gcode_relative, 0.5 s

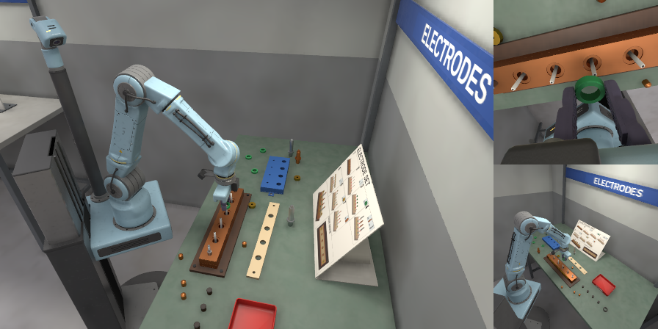R 377 -236 1011, 0 0 -100, -57 -82 0, 30. Base. Camera 129 -1042 1734, 31 77 -56, 92 -38 -1

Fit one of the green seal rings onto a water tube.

G91 G1 X-17.1 Y1.2 Z-73.0 A0.0 B0.0 C0.0 S0.0
